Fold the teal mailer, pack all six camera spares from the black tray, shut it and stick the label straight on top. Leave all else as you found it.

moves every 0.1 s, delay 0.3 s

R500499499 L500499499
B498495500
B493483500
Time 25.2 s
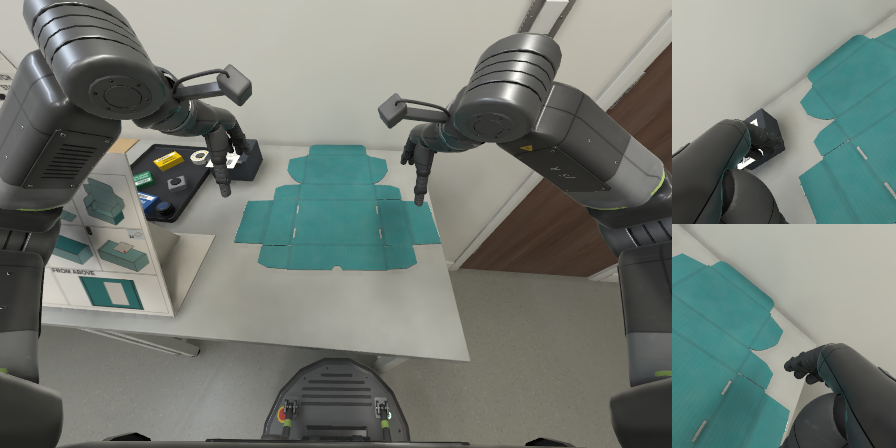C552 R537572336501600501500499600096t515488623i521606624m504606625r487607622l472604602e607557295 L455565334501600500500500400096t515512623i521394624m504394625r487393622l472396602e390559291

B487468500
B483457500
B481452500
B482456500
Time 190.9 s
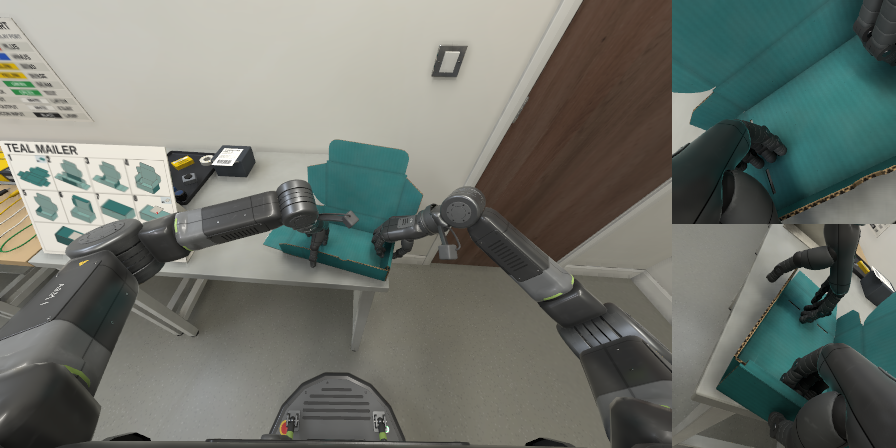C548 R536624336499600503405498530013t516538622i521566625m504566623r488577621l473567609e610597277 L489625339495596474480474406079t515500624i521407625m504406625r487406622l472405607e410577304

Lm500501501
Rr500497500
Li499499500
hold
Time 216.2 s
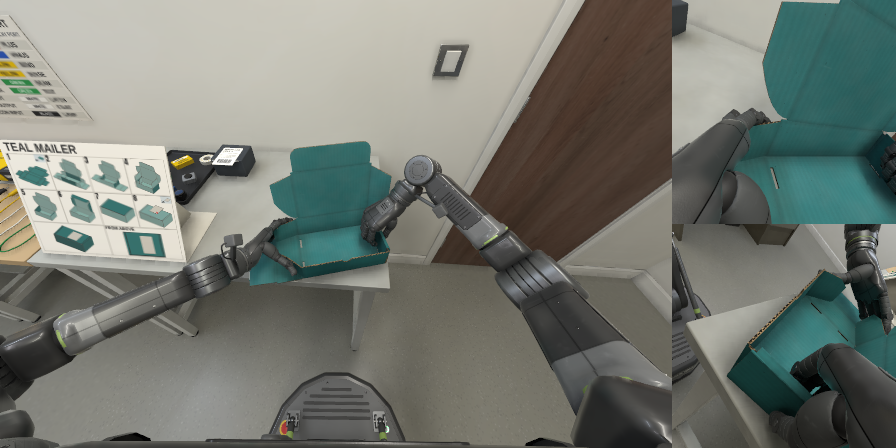C548 R531627350504600503407504463004t515539623i521559624m504557624r488554620l473559609e590591298 L475621341585549518520500402096t515537605i521370607m504369608r487369604l470376585e378590261

L508499501i501500500
Lt502499501
hold
Li500499500r501500501
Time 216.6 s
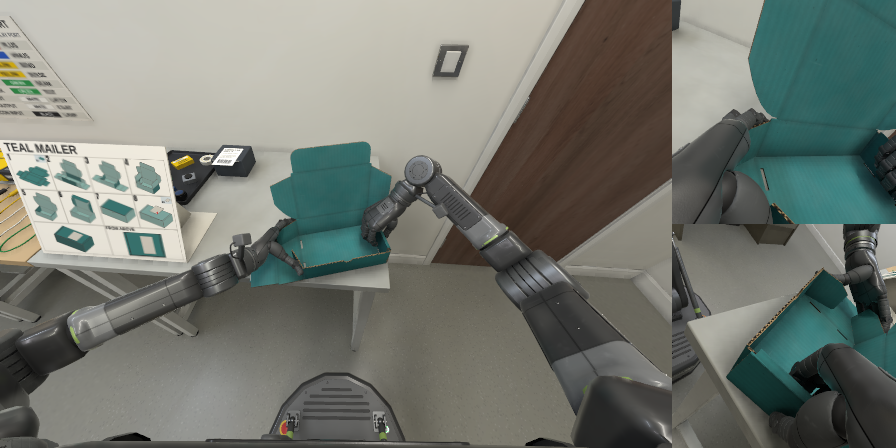C548 R531627350504600503407505463004t515539623i521558624m503556624r488554620l473559609e590591298 L478621342585549517520500402096t514537606i520371607m504369608r487369604l470376585e380591263

Lt503499501
R498501499499499500500
Lr500501500
Lt504498501i500501500
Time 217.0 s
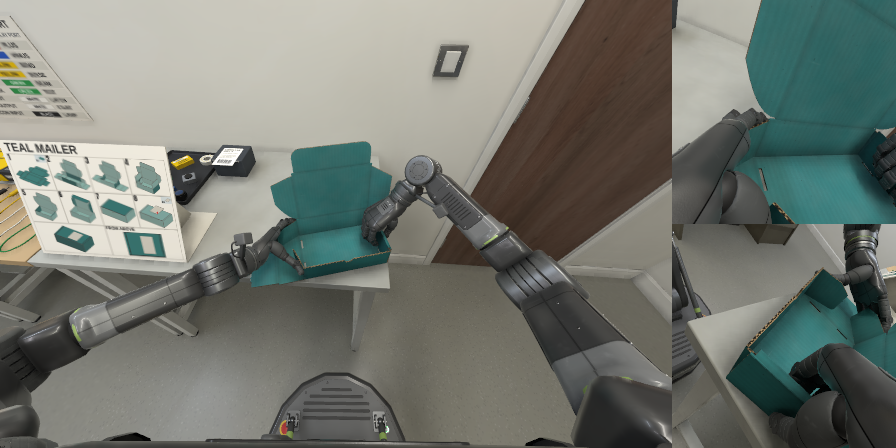C548 R532627350504600503407505463004t515539623i521558624m503556624r488554620l473559609e590591298 L479621342585549517519500402096t514537606i521369607m504369608r488369605l470376585e380591263

hold
R498501498t498513495i500493497m501497498r500499499
R497500498t500499500i500499500m500499500r500499500
R496499498i500501500m500501500r500501500l500501500 L503499500
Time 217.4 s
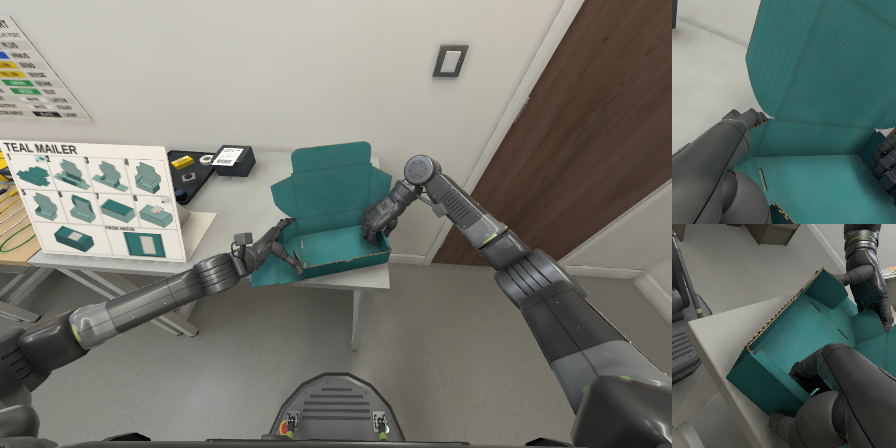C548 R532627350504600503408505462004t515539623i521558624m503556624r488554620l473559609e589590298 L479621342585549517519500402096t514537605i521370607m504369608r488370605l470376585e380591263

R496498498t500500499i500502500m499502500r500502500l500502500
Rt500501499i500503500m500503500r500504500l500503500 Lr500500499
Ri500502500m500503500l500503500
Rt500505499i500502500
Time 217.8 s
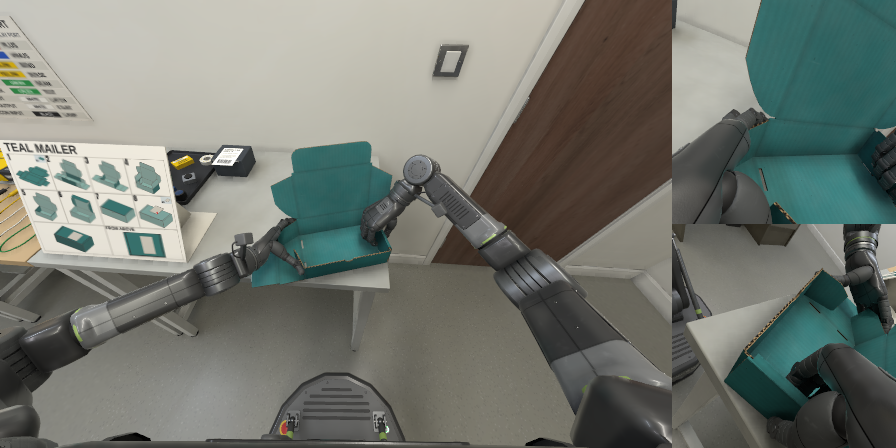C548 R531627350504600503408505462011t515532625i521559624m503557624r488554620l473560609e589590298 L479621342585549517519500402096t515537605i521370607m504369608r488370605l470376585e380592263

Rt500506498 Lr500499500
Rt501508498
Rt501509498
Lt502499501r499500501
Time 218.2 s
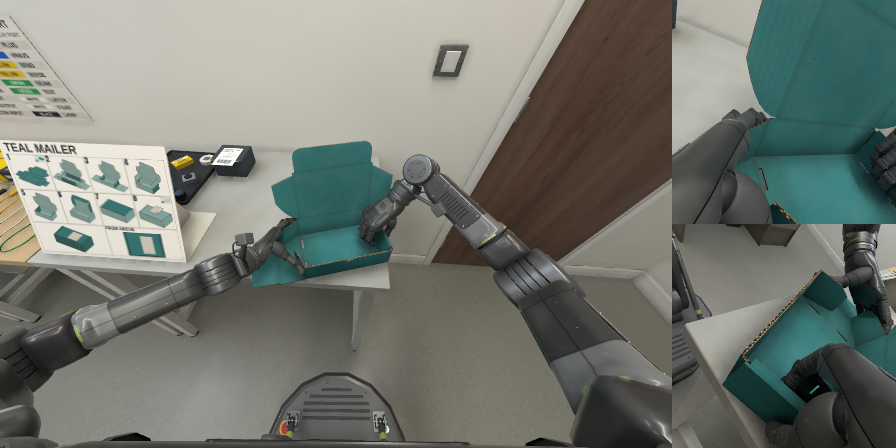C548 R531626350504600503408505462016t514530625i521562624m503560624r488557620l473562609e589590298 L479621342585549517520500402096t516537605i521370607m504369608r488370604l470376585e380592263

Rt501510497 Lt501497503i500503502m500503502r500503503l500501501
Rt501511497i500499500 L501499499t500497503i500501501m500502501
Rt501511497m500499500 Lt500494505i500503502m500502501r500506505l501503504
Rt501512497 L502499498t500495504i500502501
L502499498
Rt501512497i500499500 L502499498t501495504i500501501
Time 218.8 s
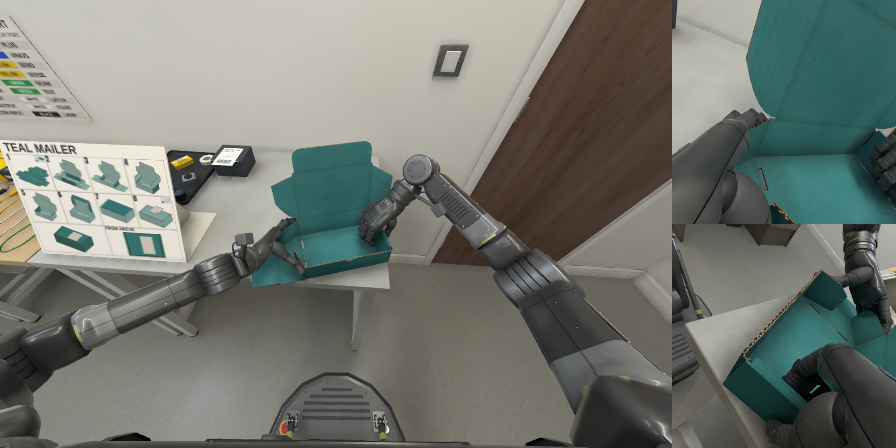C548 R531627350504600503408505462015t515531624i521562624m503560624r488557620l473563609e589590298 L479621342585549517520500402096t515537606i521371607m504371609r488371606l470378588e380592263

Rt501513496 L502499498r500501501
hold
Rt501513496i500498500 Lr500501501
Rt501513496 Li500502502r500501501
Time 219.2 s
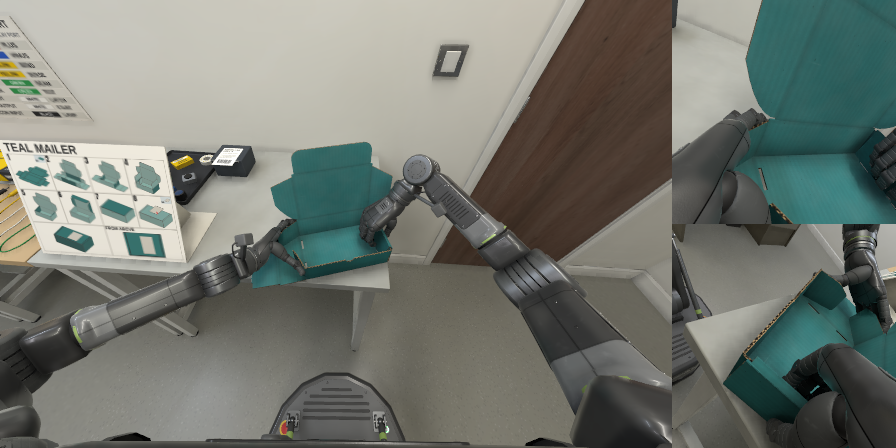C548 R531627350504600503408505462014t515532624i521562624m503560624r488557620l473563609e589590298 L479621341585549517520500402096t514536607i520372608m504372610r487375610l471380589e380592262

Rt501514495i500498499
Lt501495504m500501501
Ll500501501
Li501502502m500501501r500501500
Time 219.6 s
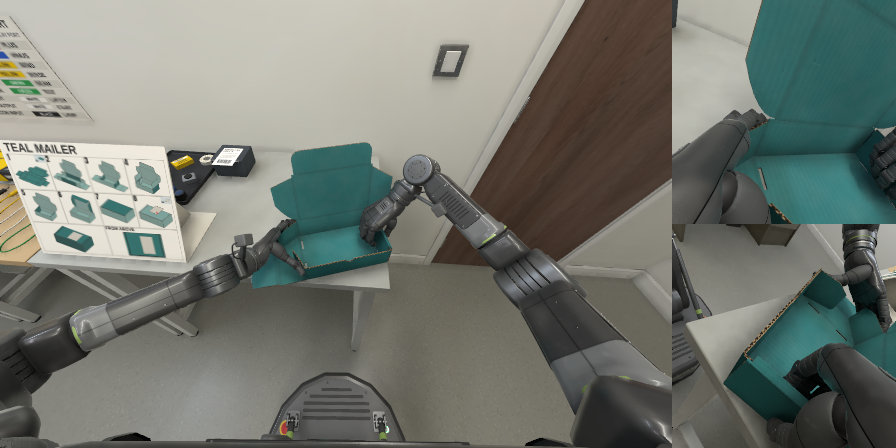C548 R531627350504600503408505462013t514533624i521561624m503560624r488557620l473563609e589590298 L479621341585549517520500402096t514536607i520372608m504372610r487376611l471380589e380592262

Rt502514496i499499500 Lt502494504i501503502m500501501
Lm500501501r500502501l501501501
Lr500501500
Rt502514495 Lm500501500
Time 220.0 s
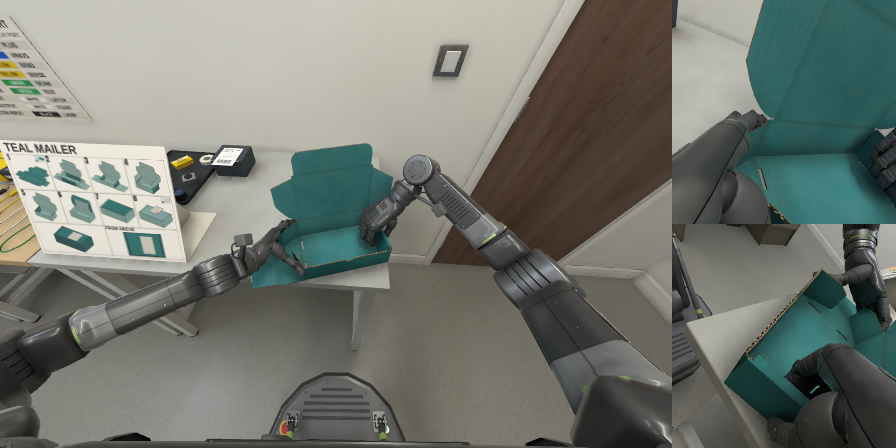C548 R531627350504600503408505462012t514534623i521561624m503560624r488557620l473563609e589590298 L479621341585549517520500402096t513535608i520372609m504373611r487377611l471381590e380591262

hold
Rt501503499i501504501m501502501r500501502l500498500 Lr500499500
R499498498t502513497i501498500m501499500
R500498499t503525491i500490497m501495498
R501499499t504535484i499484494m500492496 Li500502501
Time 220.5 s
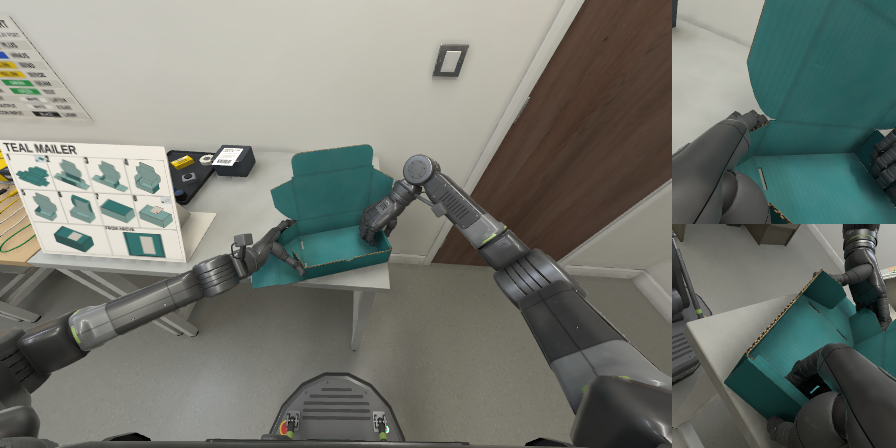C548 R531627350504600503408505462012t515534624i520561624m503560624r488557620l473563609e589590298 L479621341585549517520500402096t513534608i521373610m504374611r487378611l471382591e380591262

R500499499 Lr500501500
Rt504530485i500489496m500495499r500498500l500498500
hold
Rr500499500 Lr500499500
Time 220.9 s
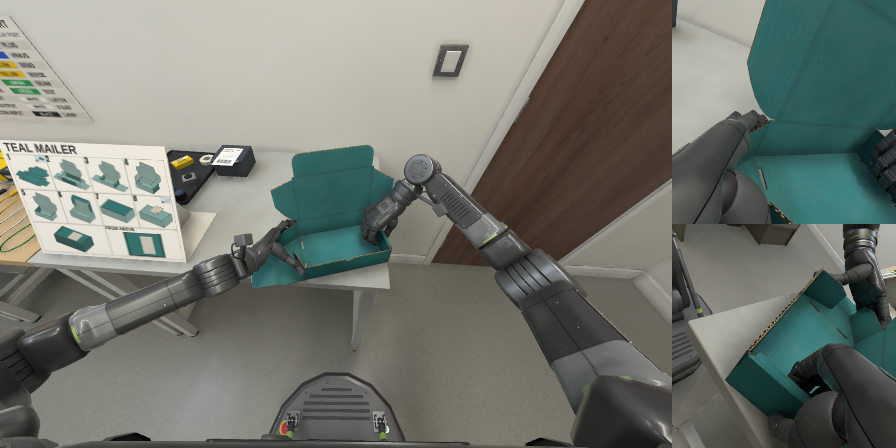C548 R532627350504600503408505462004t515538623i520558623m504556623r488558622l473561609e589590298 L479621341585549517519500402096t513534608i521374610m504374611r487377611l471382591e380591262

Rm501494497
hold
Lr500501500
hold
hold
Lr500499500
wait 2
Lr500501500
R498500497
R498502497
R498503497 Lr500499500
R498504497
R498505497
Lr500501500
hold
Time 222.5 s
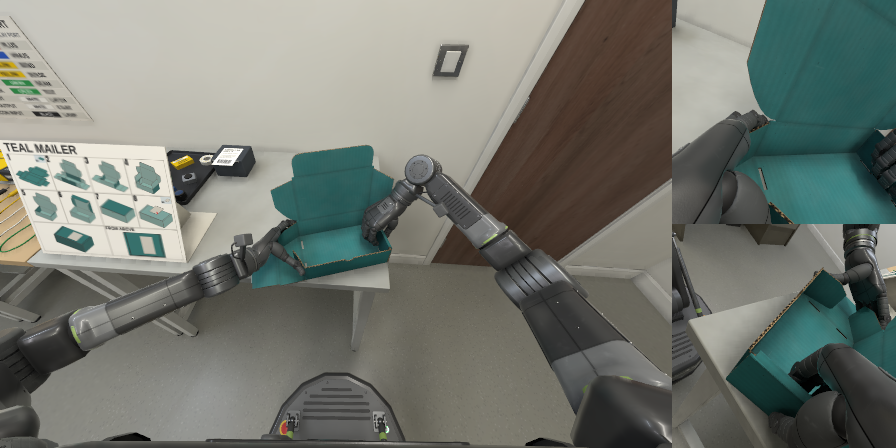C548 R532627350504600503407505462004t515538623i521558623m505556623r488557622l473559609e590590298 L479621341585549517519500402096t513534608i521374610m504374611r487378611l471382591e380591262

hold
Lr500499500
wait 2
Rt502529485 L499499498501498500500r500501500
R498503497 L495498497501496500500
L491498496501495501500
R499502498 L489498496500496501500t501495504
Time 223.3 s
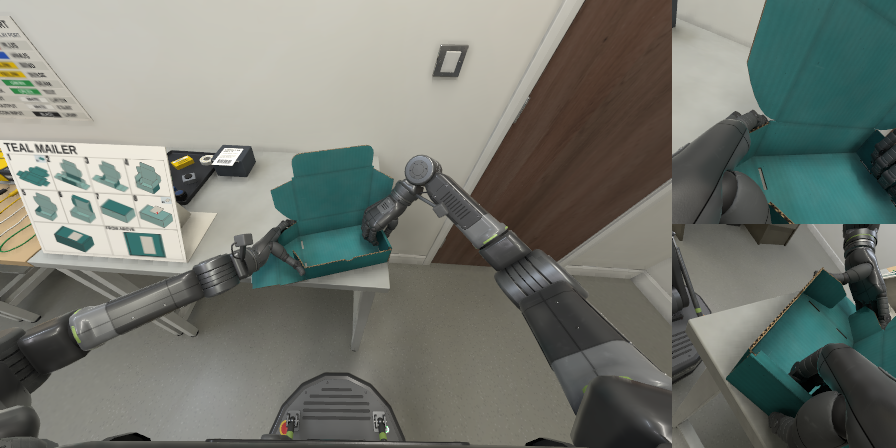C548 R532627350504600503407505462004t515538623i521558623m505556623r488557622l473559609e590591298 L479621341585549517519500402096t514534608i521374610m504374611r487377611l471382591e380591263

R499502498 L490498495500497500500i500502501r500499500
R499502498500500500500 L491498495i500501501
Rt502528487m500492497 L491498496m500500501
L492498497r500501500
